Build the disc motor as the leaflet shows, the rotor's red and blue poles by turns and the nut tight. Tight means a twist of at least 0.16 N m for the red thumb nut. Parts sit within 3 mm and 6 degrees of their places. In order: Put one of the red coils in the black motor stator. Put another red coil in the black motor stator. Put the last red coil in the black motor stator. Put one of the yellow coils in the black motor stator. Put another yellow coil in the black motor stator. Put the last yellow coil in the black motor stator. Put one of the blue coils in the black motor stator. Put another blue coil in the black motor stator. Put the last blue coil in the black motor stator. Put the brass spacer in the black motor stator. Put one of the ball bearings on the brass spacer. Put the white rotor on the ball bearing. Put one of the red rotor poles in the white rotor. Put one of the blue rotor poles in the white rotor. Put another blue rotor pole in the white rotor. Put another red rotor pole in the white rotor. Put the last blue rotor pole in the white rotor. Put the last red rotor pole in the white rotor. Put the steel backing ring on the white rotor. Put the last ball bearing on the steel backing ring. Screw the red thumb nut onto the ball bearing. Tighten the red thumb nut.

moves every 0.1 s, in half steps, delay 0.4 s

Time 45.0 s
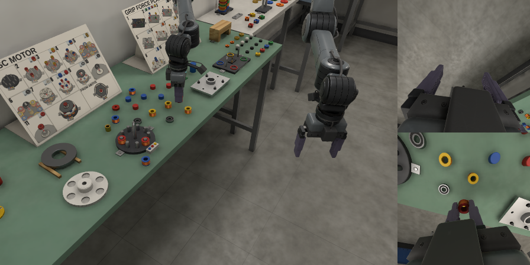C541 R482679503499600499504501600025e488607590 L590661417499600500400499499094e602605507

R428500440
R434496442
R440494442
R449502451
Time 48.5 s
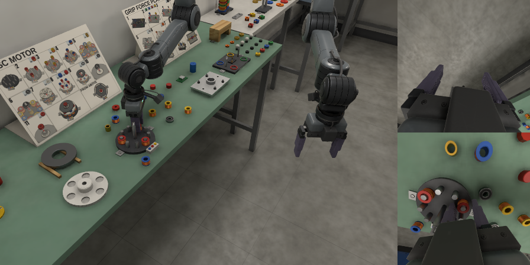C541 R450690476498600499505502600036e491617553 L590661417499600500400499499094e602605507

R498476500
R498470500
R500470500
R502472500
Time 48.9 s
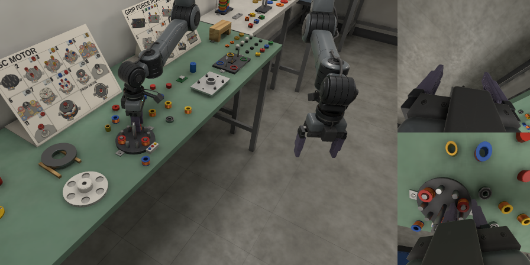C541 R450688475498600498504502600036e491617554 L590661417499600500400499499094e602605507

R500478500
R498486498
R500492498
hold
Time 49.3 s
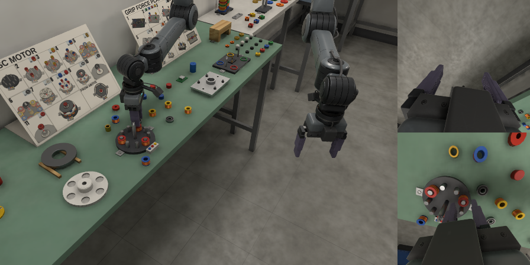C541 R450682475498600498505502600036e488617556 L590661417499600500400499499094e602605507

hold
hold
R505500512500504500500
R507500522500508500500
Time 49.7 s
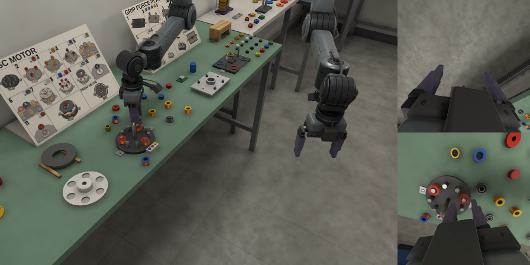C541 R450680475498600498505502600036e487617556 L590661417499600500400499499094e602605507

hold
R502500504e508498507
hold
hold
hold
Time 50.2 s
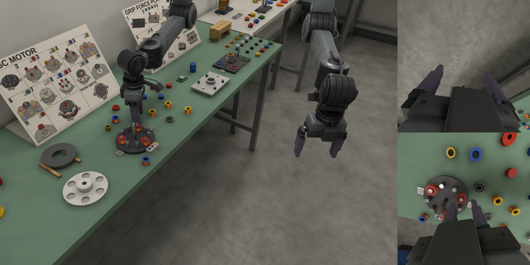C541 R451680478498600499508501600036e488616559 L590661417499600500400499499094e602605507

Re508500500
hold
hold
Re503502488
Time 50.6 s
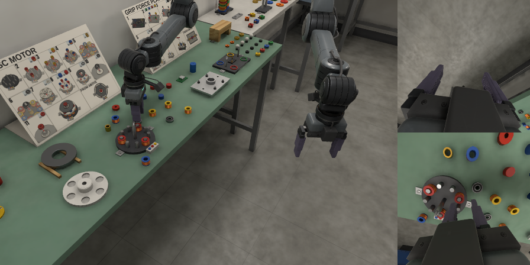C541 R451680478498600499508502600036e489616560 L590661417499600500400499499094e602605507

hold
R500500508500504500506
R510500527500510498500
R521500547500518498500e526492534
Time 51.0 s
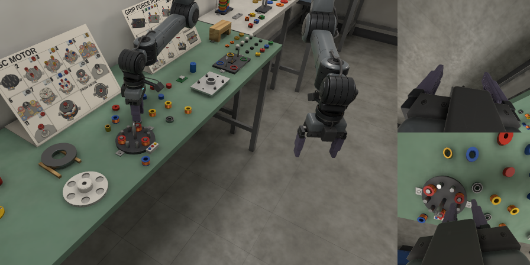C541 R451680478498600499508501600036e490616559 L590661417499600500400499499094e602605507

R526500561500522500500
R524500563500524500500
R524504561500524500500
R521508555500522500500
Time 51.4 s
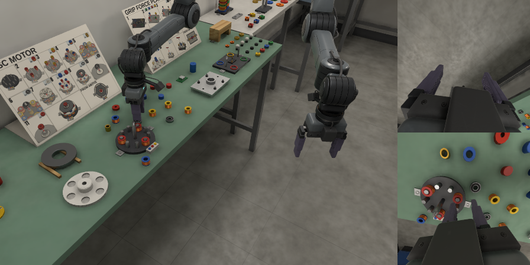C541 R453680482498600499513502599036e493615563 L590661417499600500400499499094e602605507

R517512541500518500500
R512518527500512500500
R505520514e489498511
R500518504
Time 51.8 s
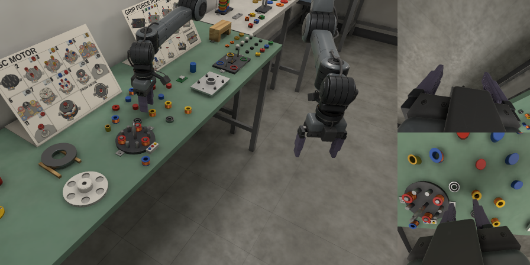C541 R458680496498600499531502595042e498611576 L591661417499600500400499499094e602605507

R498510500
hold
hold
hold
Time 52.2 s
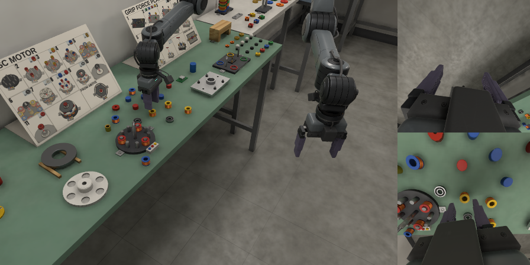C541 R460684501498600499538502592042e496610580 L591661417499600500400499499094e602605507

R500506500
R502514500
R502522504
R500524506
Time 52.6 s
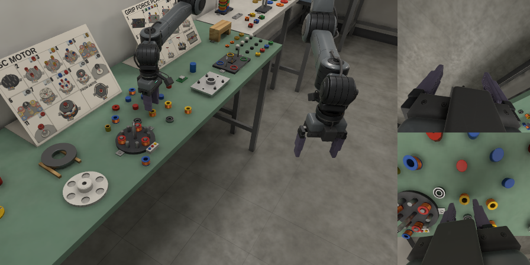C541 R460685501498600499538502592042e496610580 L590661417499600500400499499094e602605507

R500524502
R500520498
R500516500
R500510502
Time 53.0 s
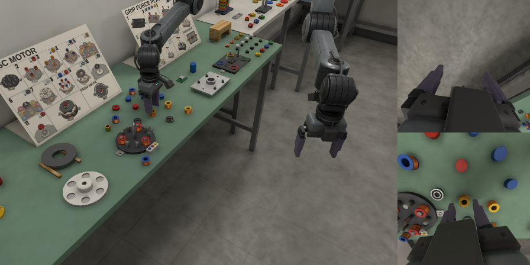C541 R460689502498600499538502592042e493610581 L590661417499600500400499499094e602605507

R498506502
hold
hold
R502500500500500500479
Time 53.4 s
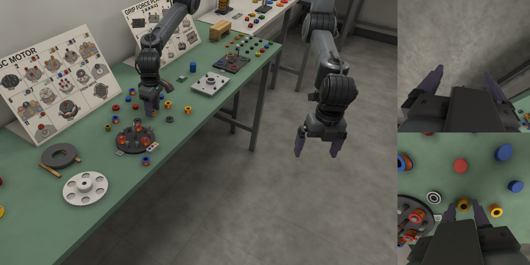C541 R460693502498600499538502592042e491611581 L590661417499600500400499499094e602605507

hold
hold
hold
hold
hold
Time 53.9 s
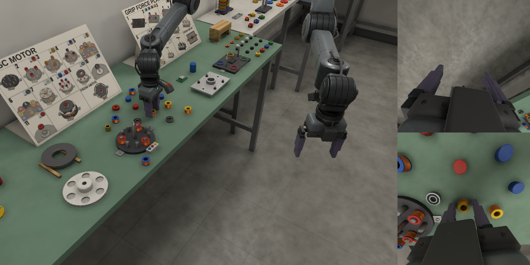C541 R460693502498600499538502592042e490611581 L590661417499600500400499499094e602605507

hold
R500500500500500500492
hold
hold
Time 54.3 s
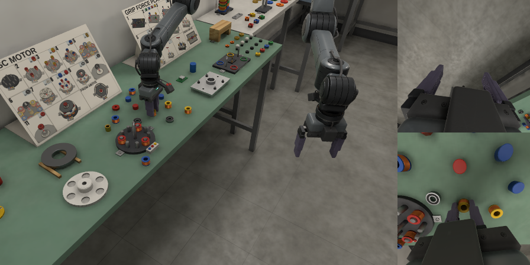C541 R460693502498600499538502592027e490611581 L590661417499600500400499499094e602605507

Re492500498
Re476500499
Re466502498
R498500500e462502496
Re446500495
Re448498495
R500496500e461498492
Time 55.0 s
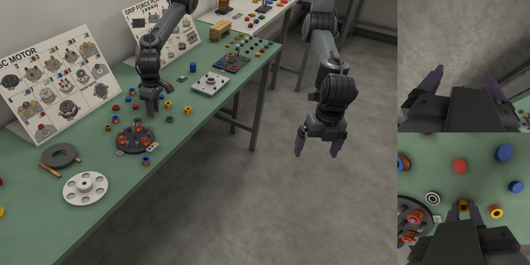C541 R460693502497600499538502592027e487610582 L590661417499600500400499499094e602605507

R502484500
R500466498e535508488
R500448498
R498434496
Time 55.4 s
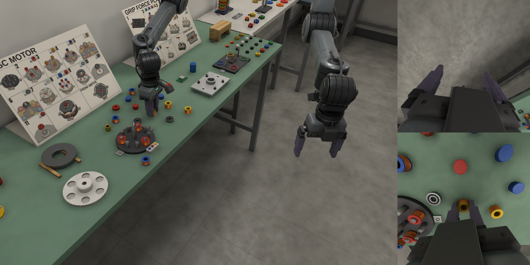C541 R460693502498600499538502592027e475610582 L590661417499600500400499499094e602605507

R500444500
R502474502
hold
R496500502
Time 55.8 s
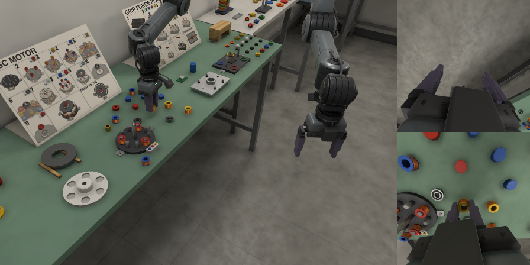C541 R460684501498600498538502592027e491613576 L590661417499600500400499499094e602605507

hold
hold
R500498500e502498494 L500498500
R500488500e502490494 L500490500e500488500
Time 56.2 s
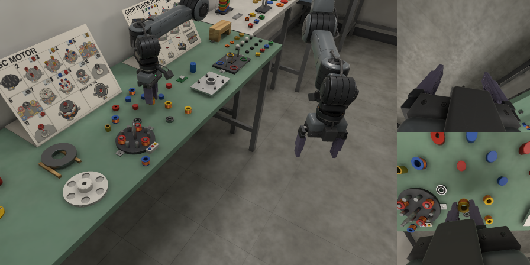C541 R460678502498600499538502592027e498613572 L590661417499600500400499499094e602605507

R500474500e502472496 L500474500e500472500
R500500500e494498502 L500500500e500498500
L500516500
hold
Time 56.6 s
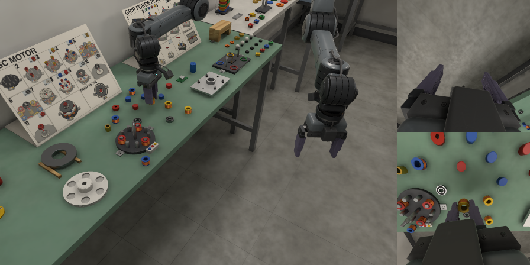C541 R460678502498600499538502592027e499612571 L590660417499600500400499499094e602605507

hold
hold
R500500498
R505500488
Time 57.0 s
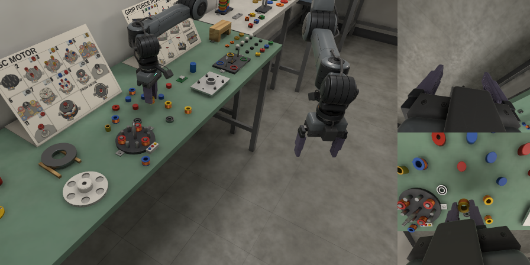C541 R460677502498600499538502592027e498612571 L590660418499600500400499499094e602604507

R510500469e503506486
R515502453
R522502441
R522498431500500500500
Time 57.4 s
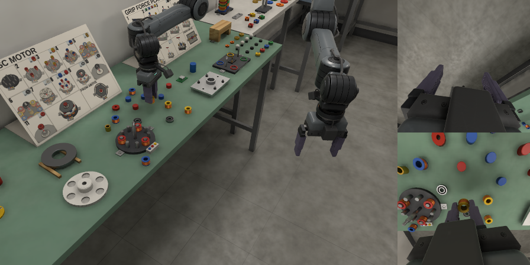C541 R460677501498600499538502592027e498612571 L590660417499600500400499499094e602604507

R523498424
R523500422
R519502423
R501502422
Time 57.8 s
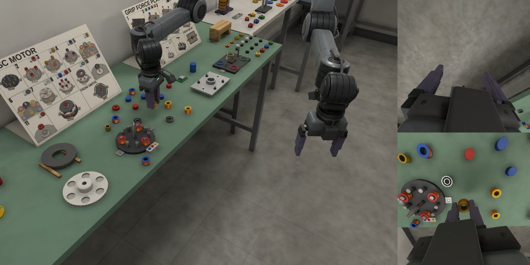C541 R464678490498600499538501592027e494615564 L590660417499600499400499499094e602605507

R481502421
R465500426
R460498430e459492428
R456498433
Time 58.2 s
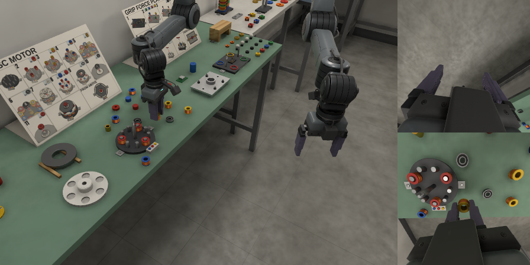C541 R468678473498600500538501592027e488617551 L590660417499600499400499499094e602605507

R452498437
R447500461
R441500492
R449508515
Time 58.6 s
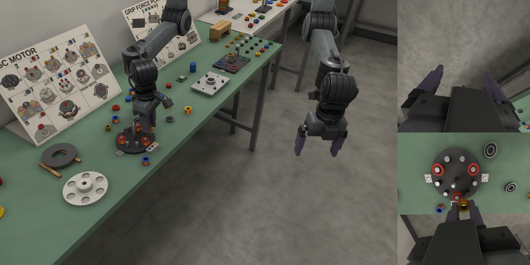C541 R460678456498600500538501592027e479615536 L591660417499600499400499499094e602605507

R463514522
R481522515
R494524504
R500514498
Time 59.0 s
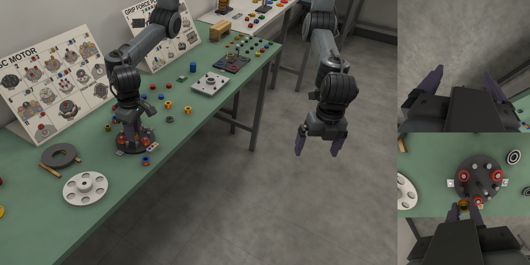C541 R448678450498600499538501592027e472613531 L590660417499600499400499499094e602605507

hold
hold
hold
R502504500
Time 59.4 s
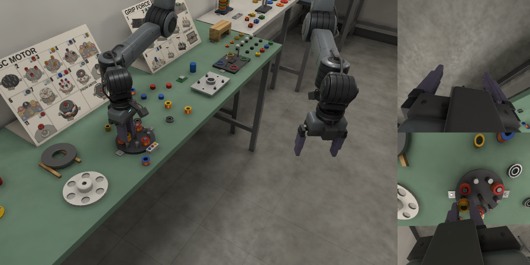C541 R445683453498600499538501592027e469613532 L590660417499600500400499499094e602605507

R502508498
R500508498
R500504498
R500506500
R500508500
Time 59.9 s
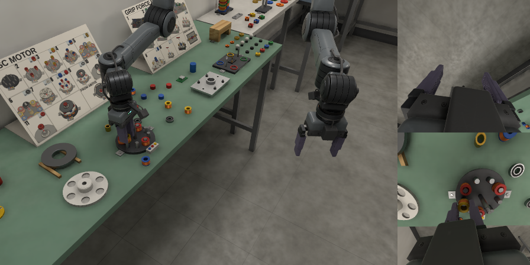C541 R445684452498600499538501592027e468613532 L590660417499600500400499499094e602605507

R500512500
R502514500
R500516500
R500516500e486496499
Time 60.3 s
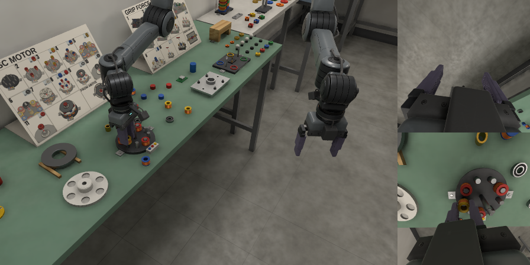C541 R445685452498600499538501592027e467613533 L590660417499600500400499499094e602605507

R502516500
R502514498
hold
hold
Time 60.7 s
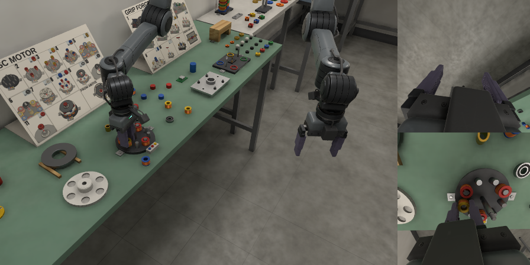C541 R445689452498600499538501592027e465612533 L590660417499600500400499499094e602605507

R502504498
R502502498500500500515
R502502498500500500509
hold
hold
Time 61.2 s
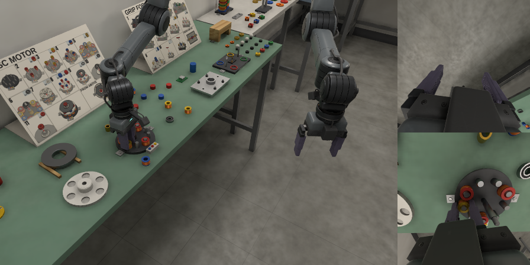C541 R445690452498600500538501592027e464612532 L590660417499600500400499499094e602604507

hold
hold
R498498500
hold
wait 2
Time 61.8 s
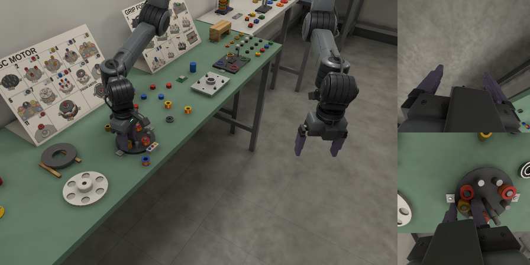C541 R445691452498600500538501592036e464612532 L591660417499600500400499499094e602605507

R500496500 L500496500
R500484500e498484500 L500484500e500484500
R500468500e498466500 L500468500e500466500
R500454498e500458500 L500454498e500458500
R500450500e504460500 L500450500e500460500
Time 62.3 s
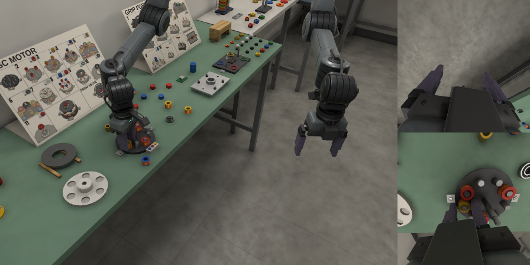C541 R445690452498600500538501592036e464612532 L590660417499600500400499499094e602605507

R500456500e504462500 L500456500e500460500
R500460500e502460500 L500460500e500460500
R500460500e500460500 L500460500e500460500
R500466500e496460500 L500464500e500460500
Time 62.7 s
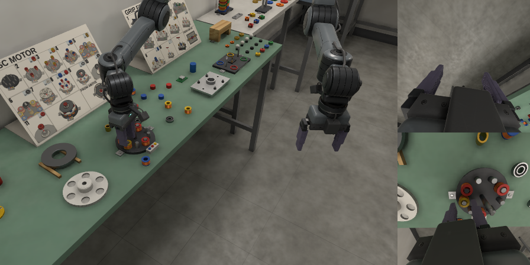C541 R445682452498600499538501592036e464604532 L590651417499600499400499499094e602596507

R500478500e492462500 L500478500e500464500
hold
hold
L500500502
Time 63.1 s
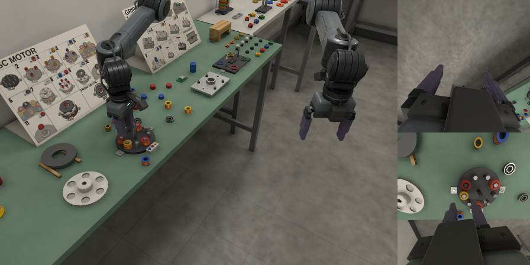C541 R445673451498600499538501592036e464595532 L590642417499600499400499499094e602587507

hold
hold
R505500512500494500500
R512500527500488500506
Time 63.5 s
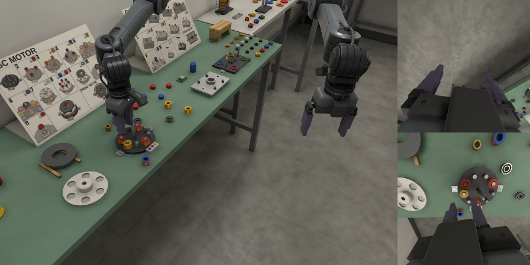C541 R445671452498600500538501592036e463593532 L590640417499600500400499499094e602585507

R517500543500482500500
R521500551500478500500
R524502559500474500500
R526502565500470498500e504504558
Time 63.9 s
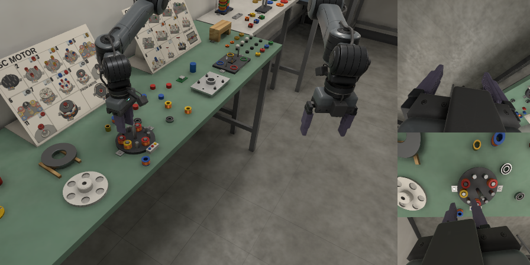C541 R446671453498600499535501594036e464593535 L590640417499600499400499499094e602585507

R526500569500468498500
R526500567502468500500
R528506568502468500500
R530510566500470500500
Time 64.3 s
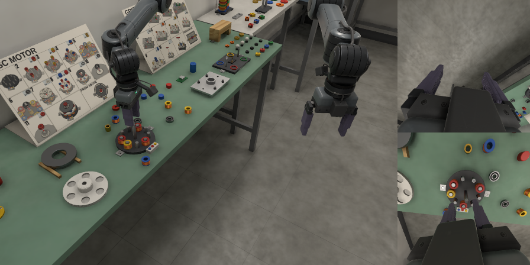C541 R451671465498600499518502598042e466595547 L590640417499600500400499499094e602585507

R528514566500470500500
R530516564500468500500
R534516564500468498500e461474556
R534514566500470498500
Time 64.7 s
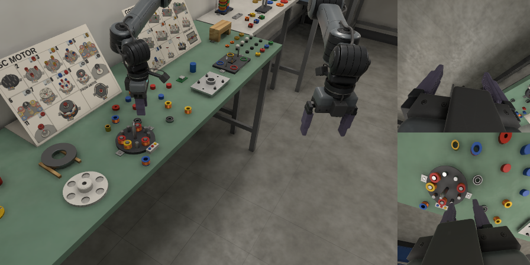C541 R457672480498600499493501600042e465594561 L591640417499600500400499499094e602585507

R530514564500470500500
R528514564500468500500
R528514560500470500500
R526516559500472500500
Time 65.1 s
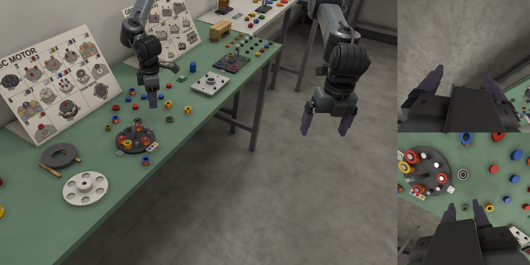C541 R464675495499600498469502595042e457588574 L590640417499600500400499499094e602585507

R523522549500478500500e461474512
R516528535500484498500
R507528518500492498500
R502522504500498500500
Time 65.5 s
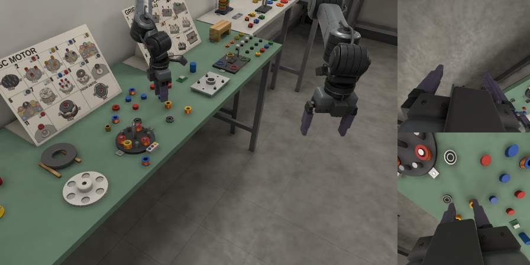C541 R471678509499600498448501585042e448581582 L590640417499600500400499499094e602585507

R500512500
hold
hold
R500500500
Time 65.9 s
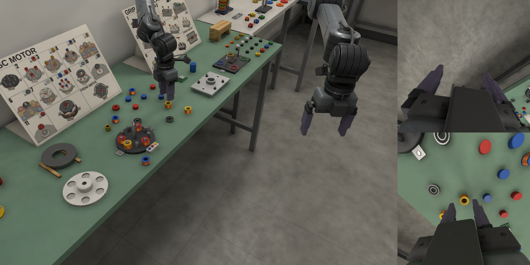C541 R474684515500600498439501580042e444579582 L590640417499600500400499499094e602585507

hold
R502506500
R504512504
R504518504
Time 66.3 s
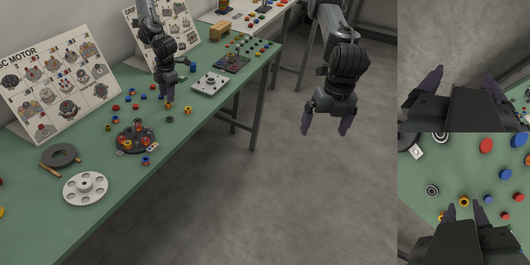C541 R474685515500600498439501580042e444579582 L590640417499600500400499499094e602585507

R504522502
R502524502
R502522502
R502516502
